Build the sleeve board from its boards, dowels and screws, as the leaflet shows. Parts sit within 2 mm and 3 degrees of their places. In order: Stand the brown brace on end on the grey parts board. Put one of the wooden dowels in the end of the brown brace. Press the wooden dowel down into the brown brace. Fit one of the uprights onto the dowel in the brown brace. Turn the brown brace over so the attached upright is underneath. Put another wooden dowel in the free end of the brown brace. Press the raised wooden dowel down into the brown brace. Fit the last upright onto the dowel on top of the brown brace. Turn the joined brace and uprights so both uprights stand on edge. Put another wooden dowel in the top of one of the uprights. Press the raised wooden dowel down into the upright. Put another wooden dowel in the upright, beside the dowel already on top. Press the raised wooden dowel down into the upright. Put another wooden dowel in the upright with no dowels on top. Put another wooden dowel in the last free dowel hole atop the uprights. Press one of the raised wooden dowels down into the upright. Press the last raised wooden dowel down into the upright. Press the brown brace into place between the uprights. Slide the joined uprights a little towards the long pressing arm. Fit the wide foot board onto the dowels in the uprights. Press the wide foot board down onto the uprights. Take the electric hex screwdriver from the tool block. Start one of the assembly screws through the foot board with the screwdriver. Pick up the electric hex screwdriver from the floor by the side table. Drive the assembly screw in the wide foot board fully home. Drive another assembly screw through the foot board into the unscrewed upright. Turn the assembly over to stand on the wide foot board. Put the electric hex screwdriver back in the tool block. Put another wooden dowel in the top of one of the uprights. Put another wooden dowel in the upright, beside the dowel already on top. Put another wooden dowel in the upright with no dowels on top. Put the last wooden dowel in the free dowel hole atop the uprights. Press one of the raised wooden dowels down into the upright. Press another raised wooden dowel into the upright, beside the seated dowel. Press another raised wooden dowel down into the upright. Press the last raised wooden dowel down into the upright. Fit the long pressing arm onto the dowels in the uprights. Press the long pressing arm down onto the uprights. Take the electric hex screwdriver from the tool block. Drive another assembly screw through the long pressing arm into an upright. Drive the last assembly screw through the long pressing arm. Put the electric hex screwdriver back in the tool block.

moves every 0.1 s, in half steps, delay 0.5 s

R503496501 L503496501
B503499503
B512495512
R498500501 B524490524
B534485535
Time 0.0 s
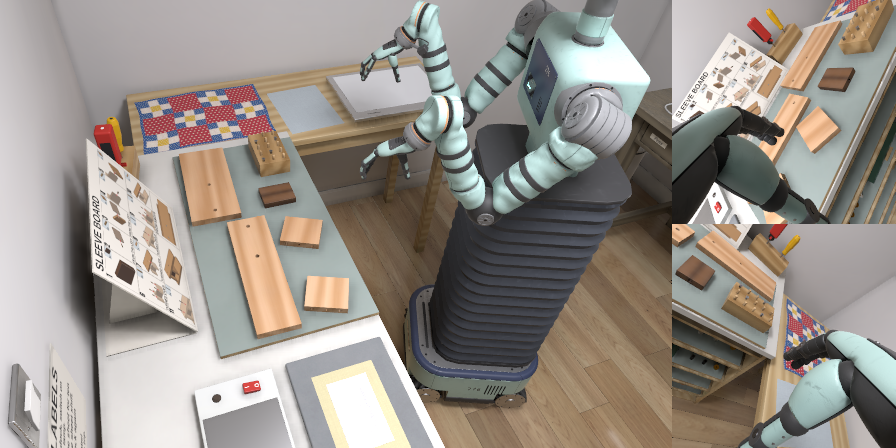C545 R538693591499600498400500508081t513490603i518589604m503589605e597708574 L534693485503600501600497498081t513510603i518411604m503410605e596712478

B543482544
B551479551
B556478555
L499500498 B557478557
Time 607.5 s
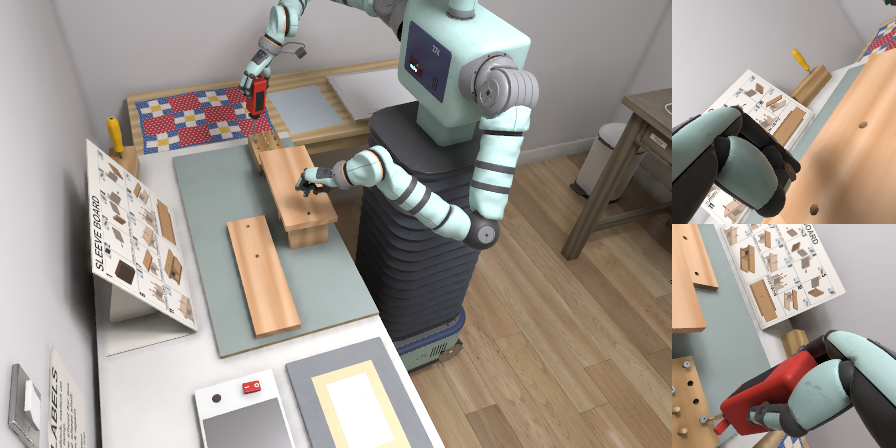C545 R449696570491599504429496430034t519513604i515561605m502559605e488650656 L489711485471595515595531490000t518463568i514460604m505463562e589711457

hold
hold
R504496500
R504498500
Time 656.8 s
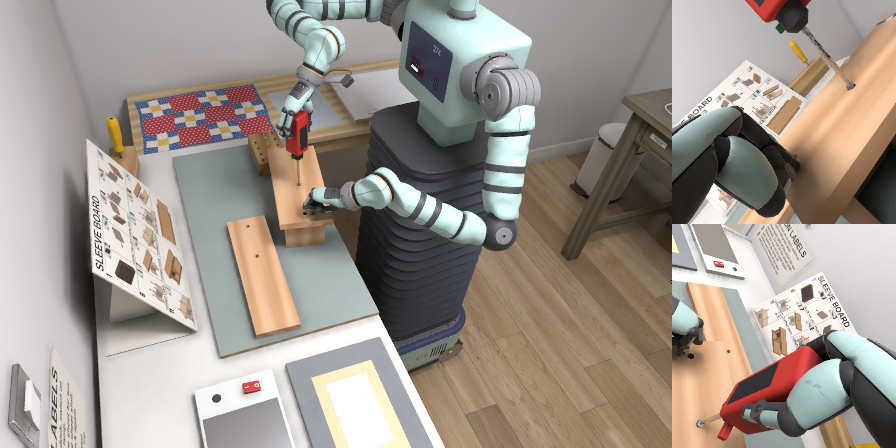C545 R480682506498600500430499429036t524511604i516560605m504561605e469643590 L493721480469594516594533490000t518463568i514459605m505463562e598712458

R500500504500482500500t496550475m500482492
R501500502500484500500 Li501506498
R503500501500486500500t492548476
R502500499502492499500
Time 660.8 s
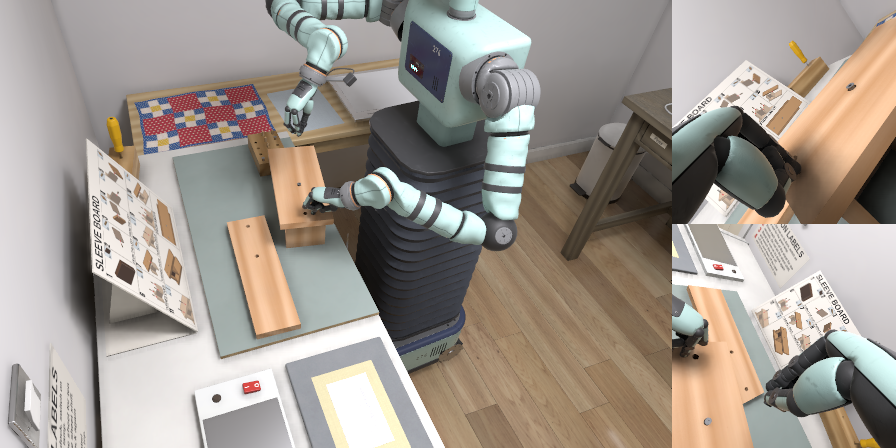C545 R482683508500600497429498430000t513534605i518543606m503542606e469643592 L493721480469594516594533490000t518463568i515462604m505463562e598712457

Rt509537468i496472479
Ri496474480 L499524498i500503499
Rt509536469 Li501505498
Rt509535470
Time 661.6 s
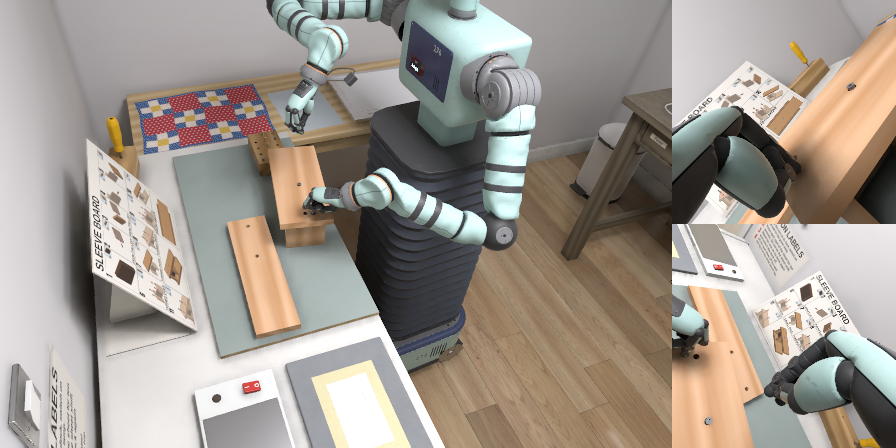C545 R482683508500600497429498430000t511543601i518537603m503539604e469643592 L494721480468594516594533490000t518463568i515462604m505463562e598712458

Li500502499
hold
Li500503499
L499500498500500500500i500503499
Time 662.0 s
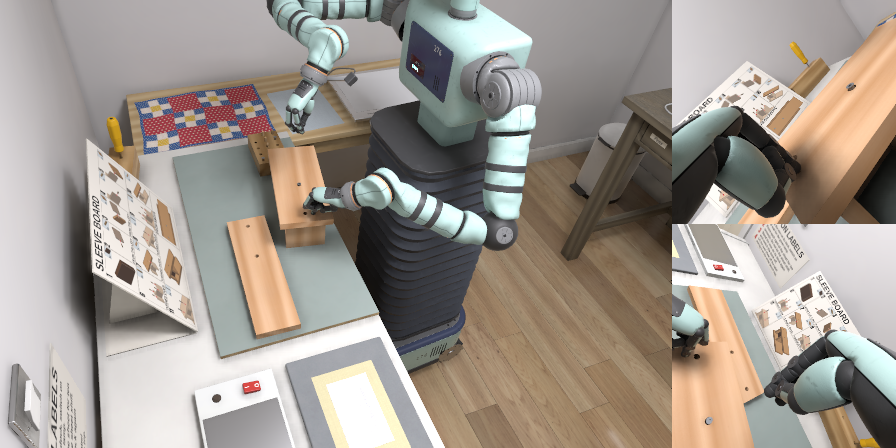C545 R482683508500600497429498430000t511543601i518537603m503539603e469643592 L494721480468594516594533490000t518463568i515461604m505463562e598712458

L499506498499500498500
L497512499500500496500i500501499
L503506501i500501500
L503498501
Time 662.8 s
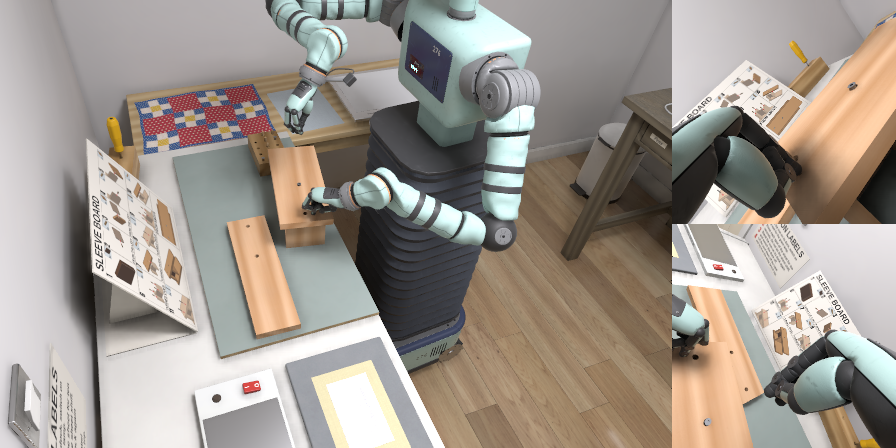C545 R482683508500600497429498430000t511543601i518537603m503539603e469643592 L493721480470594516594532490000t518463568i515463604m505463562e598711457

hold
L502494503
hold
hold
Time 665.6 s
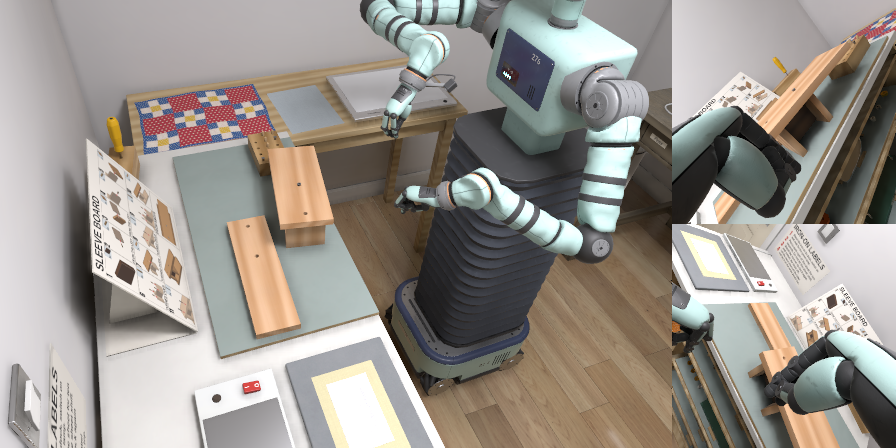C545 R539683508500600497424498435000t511543601i518537603m503539603e532643593 L549717480472594517594531484000t518463568i515461604m505463562e651710449

Rt511533477i499496498m501496498
Rt519535476i502525505m499524508
Rt526536474i504555498m498558503
Rt531534471i504572478m499581484
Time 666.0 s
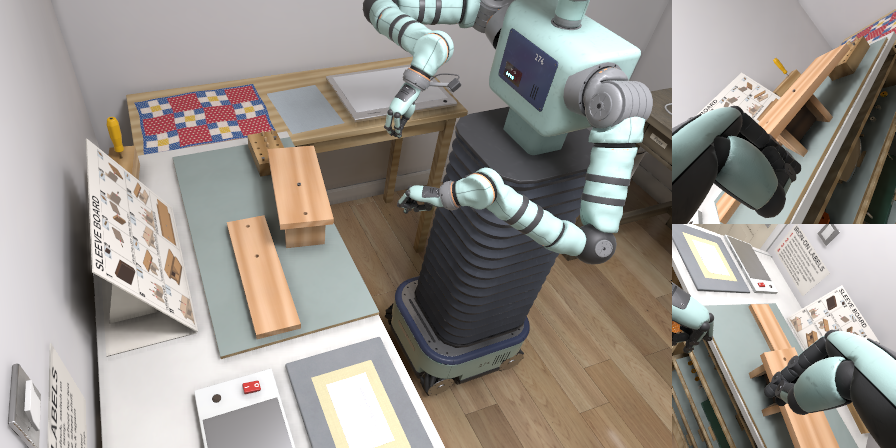C545 R540683508500600497424498435000t511543601i518537603m503539603e532643593 L549717480471594517594531484000t518463568i515461604m505463562e651710449

Rt530525469i504554475m500566476
Rt513515477i500528481
Rt503510485i498508492m501512489
Rt498505495i498503497m501505495
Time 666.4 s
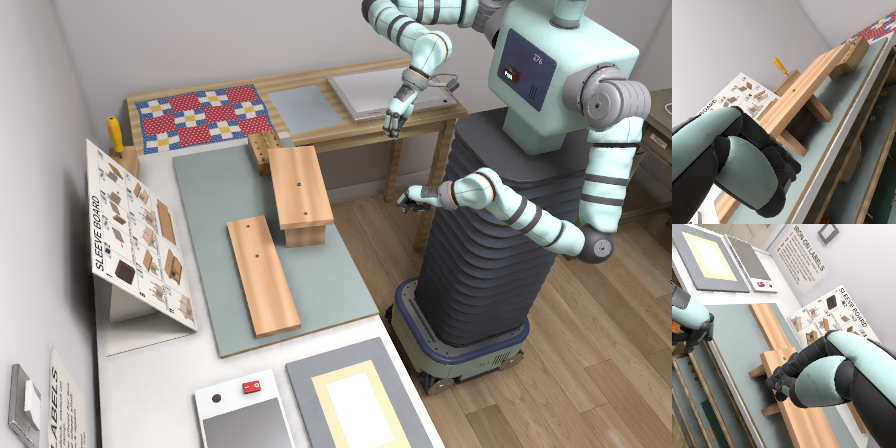C545 R540683508500600497424498435000t520559595i522565609m503561611e532643593 L549717480471594517594531484000t518463568i515461604m505463562e651710449

R502498503t498502499i499504496 L503498501
R501502509500498500500t499500502 L506500499499500498500
R496510516502494499500t499500501i500502497 L511506496498498497500
R489524529503490498500t501499500 L519514489496498493500
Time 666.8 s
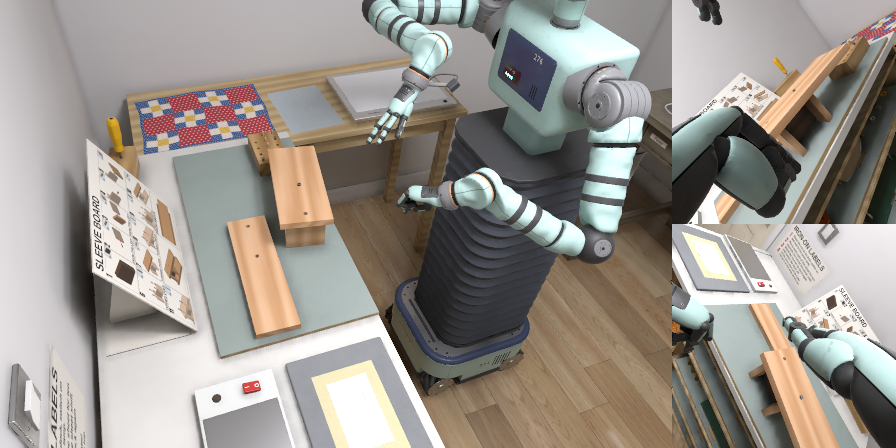C545 R540683508500600497424498435023t549586563i523617586m503626588e532643593 L549717480471594517594531484000t518463568i515461604m505463562e651710449

R483536542505486497500t500500499 L525520483494498490500
R479546554507480496500t500500499 L531526477492498486500
R475554564509478495500i500502498 L537530472493496483500
R474556566509476492500 L539532468493496483500
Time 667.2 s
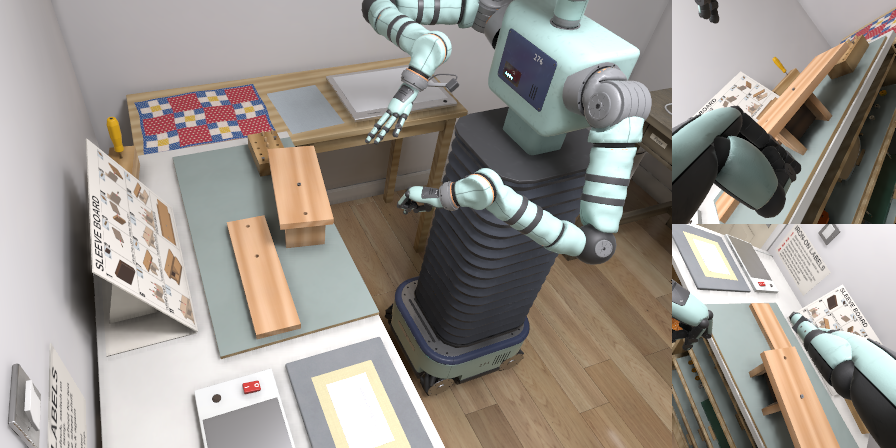C545 R539684510500600498426499433025t547587563i522620583m504629586e532644595 L550718480472595517594530484000t518463568i515461604m505463562e652710449

R474556566509476492500t500500501 L536532467492496482500
R474558566509476495500i500502498 L538534466492496482500
R474560566509476495500 L539536468491496484500
R476560565510476494500 L538540471491496484500
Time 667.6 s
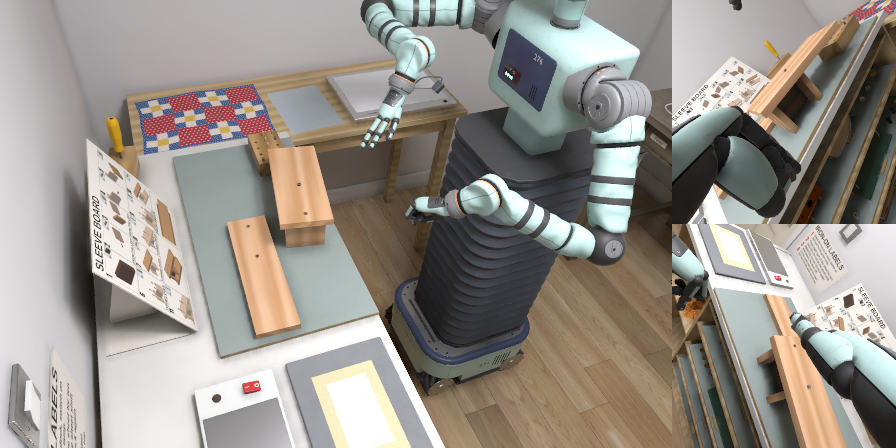C545 R534695521503600503436504423024t547587562i522619583m504629586e532652609 L557724474482598512597520485000t518463568i515461604m505463562e657708446

R478560566511476496500 L537542476493496483500e520498502
R485564565510476497500 L537546480495496484500
R495566563511474496500 L538548485497498488500
R505568560512474497500t501500500 L539552487497498490500
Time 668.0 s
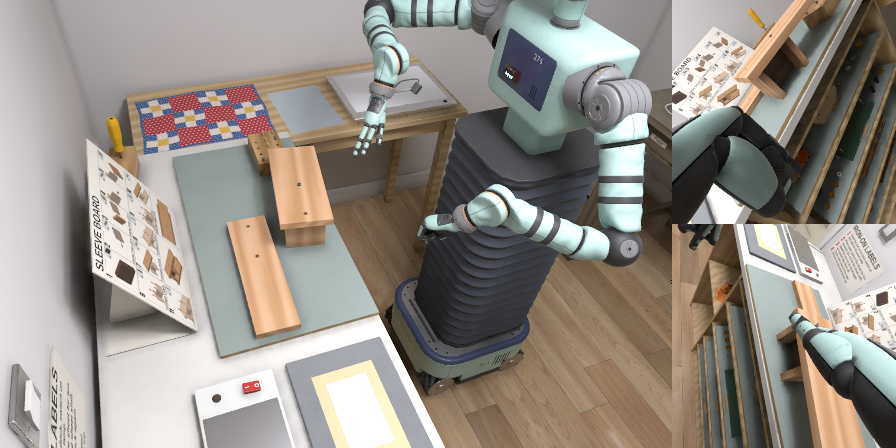C545 R527710537507599512454514412025t547587563i522621581m504629586e536659624 L566734465496600504599505487000t518463568i515461604m505463562e663705443

R511572558513474499500 L537554488497496490500
R515572556514474501500 L534554491498496489500
R516572555514474501500t498501500 L535552493499498491500
R517572557512476500500t497501500 L534552494498498492500
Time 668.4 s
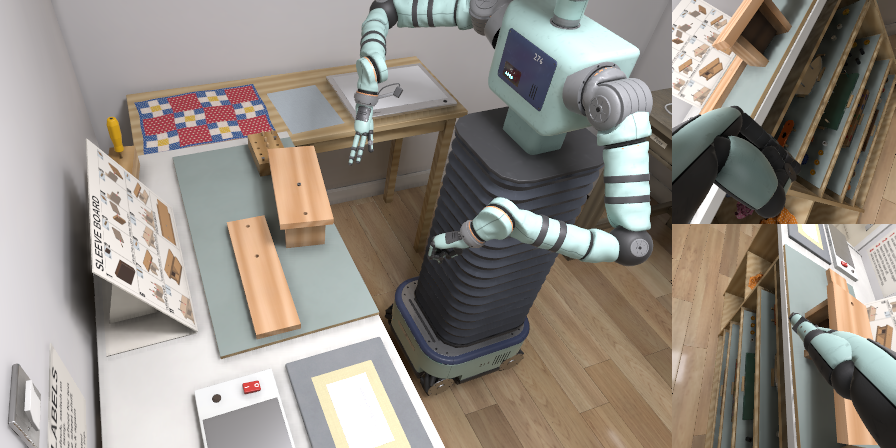C545 R524725551507597522473523407025t547587563i522621581m504629586e541663633 L575745461506600501599494490000t518463568i515461604m505463562e668704444

R517572557512476500500 L533552492499496491500
R517572557514474501500t499500500 L532554491499496491500
R518572554514474501500t501500500 L532556491498498492500e508510518
R517574553514474501500 L533556490498498492500
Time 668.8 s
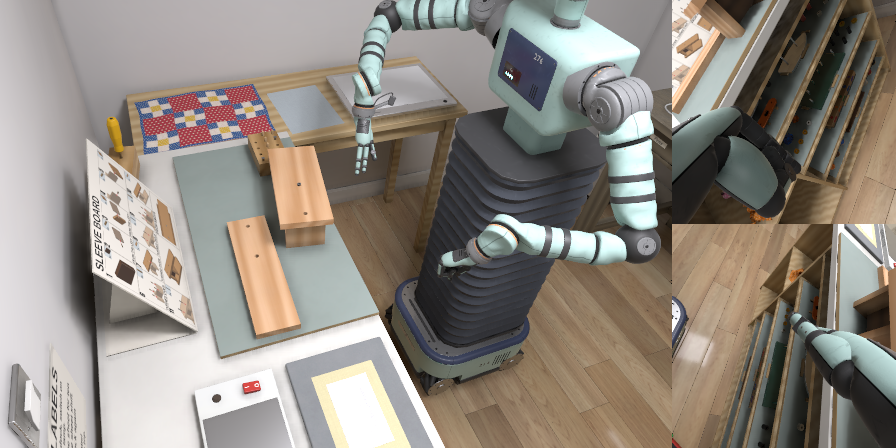C545 R526740562502595531490531406026t548587563i522621581m504629586e545669637 L582757459513599501599487492000t518463568i515461604m505463562e673705446

R519574549513474502500 L535552489499496491500
R525574546513472502500 L536552490499496491500
R528570544512470505500 L534550491498498492500
R533570536511468507500 L533550492498498492500
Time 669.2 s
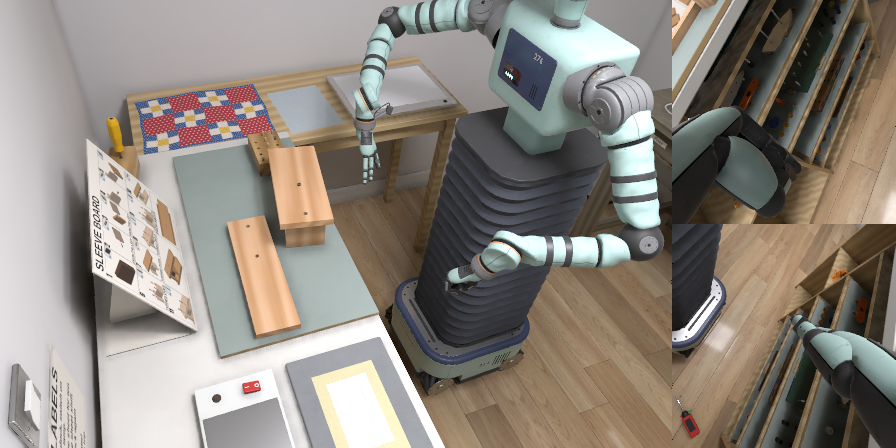C545 R529757575495591540508541409025t545588563i522621581m504629586e549674640 L589770457519598500598481494000t518463568i515461604m505463562e676707450

R539572531512468509500 L531548493499496491500
R540572528512470509500 L526540494499498494500
R540572528511470507500 L520530495500498496500
R540570528511468507500 L512520497500498496500
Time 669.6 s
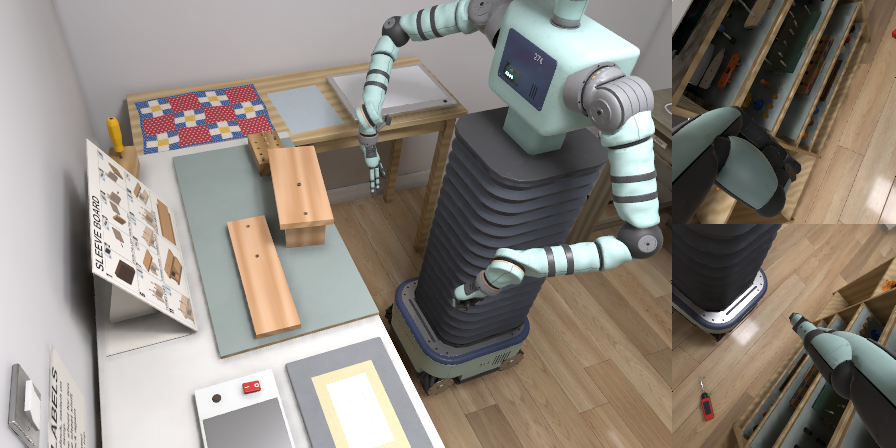C545 R534776586482586547529551419025t546587563i522621581m504629586e553682639 L597784454527596500596473497000t518463568i515461604m505463562e677708452

R539570526510468508500 L508510498
R537568527510468508500
R532566527509468507500
R523564528507468508500 L501496502
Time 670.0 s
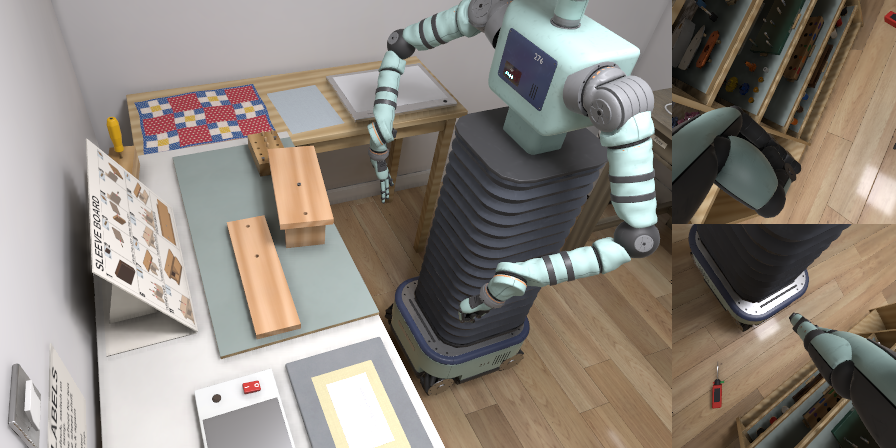C545 R542793592466580549544560433025t546587563i522621581m504629586e558691637 L602792453531595501595469499000t518463568i515461604m505463562e676709454

R516562528504468507500
R511558526503466505500
R509554527503466505500
R505552525501468506500
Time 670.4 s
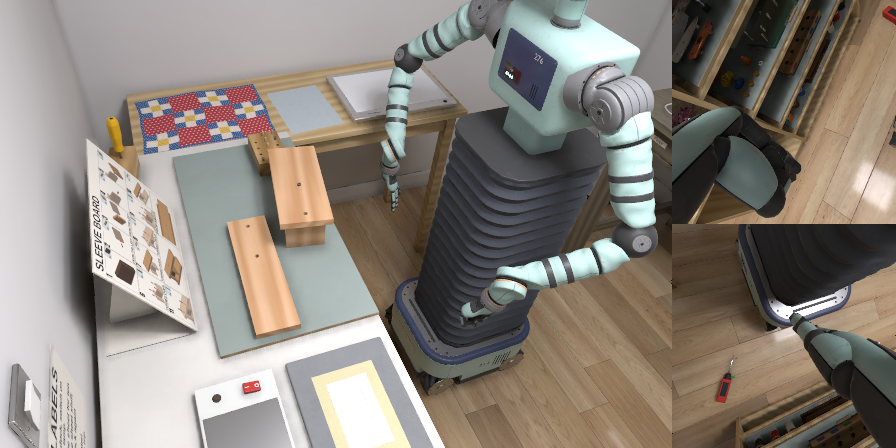C545 R549809598450574544555567450025t546587563i522621581m504629586e565701632 L603794453532595500595468499000t518463568i515461604m505463562e676709454

R503550524501470506500
R500542521502474503500
R500530516501480502500
R502520511501488502500
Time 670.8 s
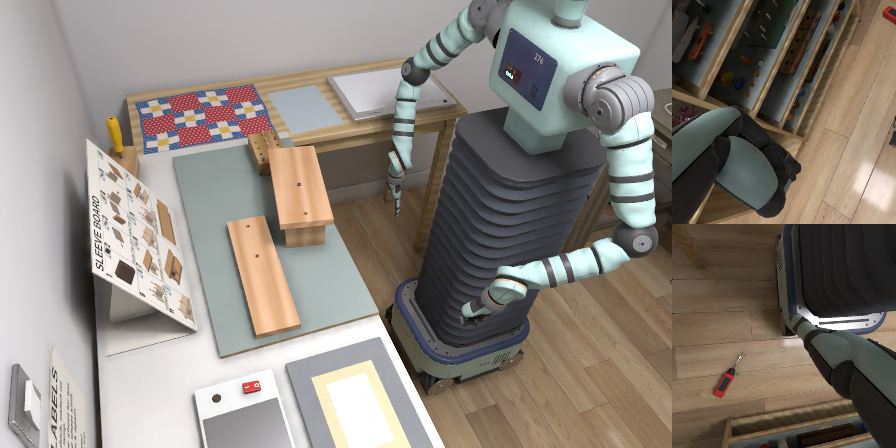C545 R551821603438571533562570465025t546587563i522621581m504629586e571708627 L603793453532595500595468499000t518463568i515461604m505463562e676709454

R501510506501492502500
R499502503
hold
hold
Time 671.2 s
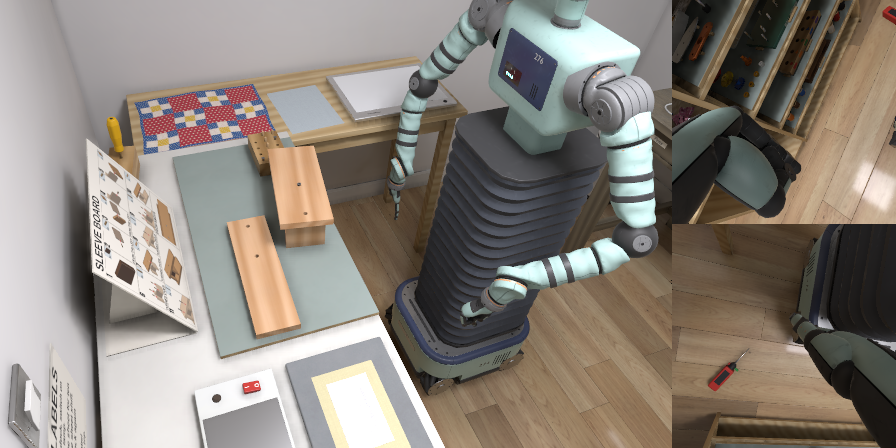C545 R551830606430569520565573479025t546587563i522621581m504629586e577713619 L603793453532595500595468499000t518463568i515461604m505463562e676709454

hold
hold
hold
L500498500
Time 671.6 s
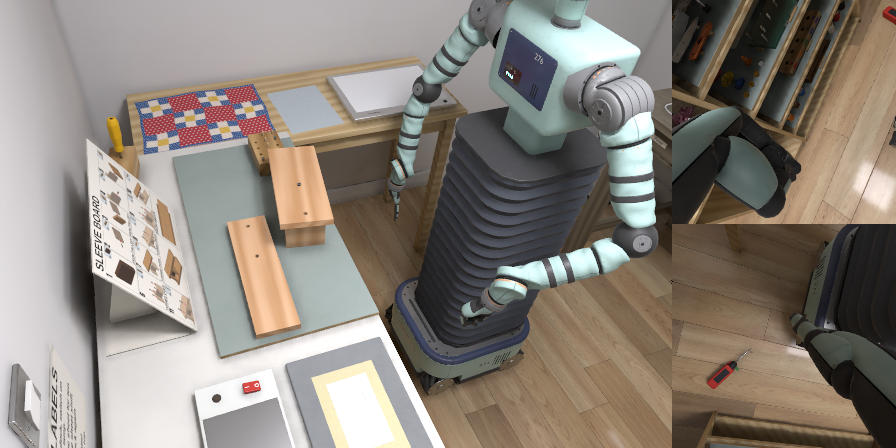C545 R551832607429568518565573481025t546587563i522621581m504629586e578715617 L603793453532595500595468499000t518463568i515461604m505463562e676709454

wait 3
L502496499
hold
L500498500
hold
R500500500
hold
hold
R501498502e499502505
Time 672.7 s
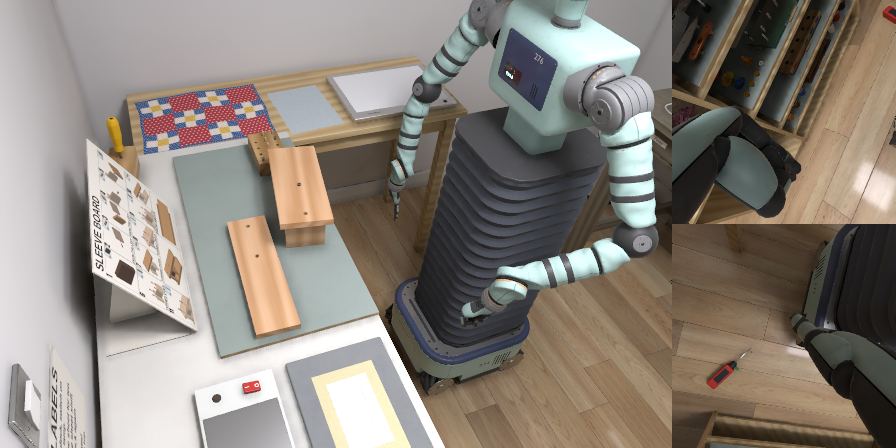C545 R551832607429568518565573481025t546587563i522621581m504629586e578715617 L603794453532595500595468499000t518463568i515461604m505463562e676709454

R501500502
R500500500
L500498500
R500500500e498502504 L501500502
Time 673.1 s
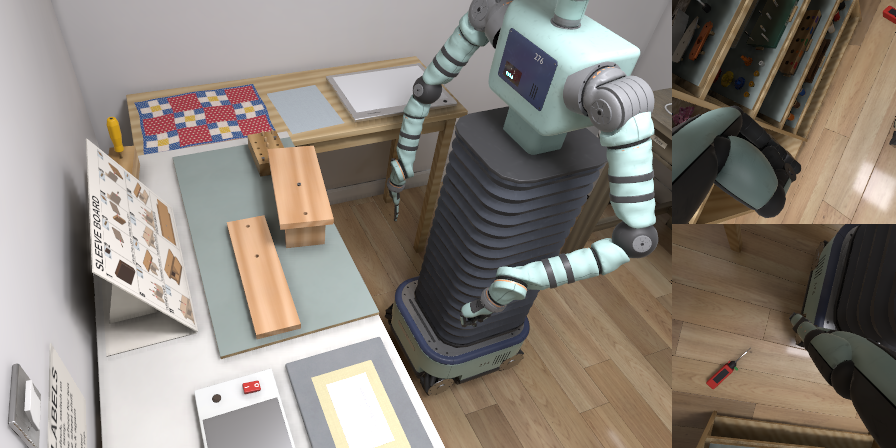C545 R551832607429568518565573481025t546587563i522621581m504629586e578715616 L603794453532595500595468499000t518463568i515461604m505463562e676709454

L501500502
R500500500
R500500500 L502500499
Re501504502
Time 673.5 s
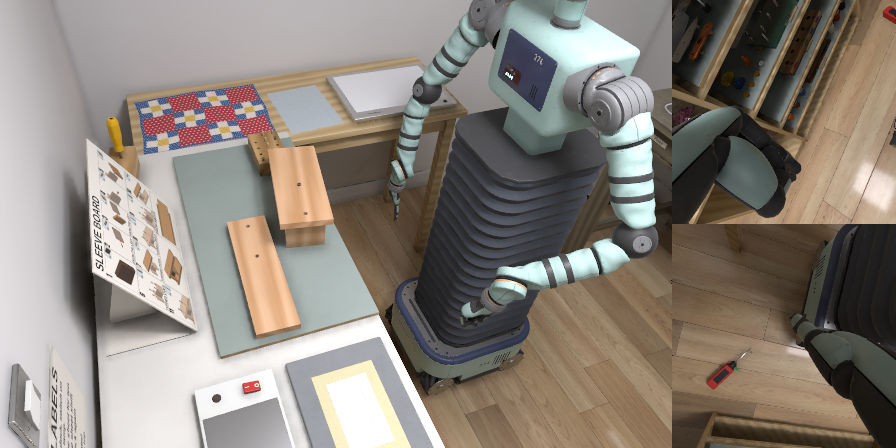C545 R551833607429568518565573481025t546587563i522621581m504629586e578715616 L603794453532595500595468499000t518463568i515461604m505463562e676709454

R503500501 L501500502
R501502502e499504503 L501500502
R500502500 L500500500
R500502500e499504503 L500500500
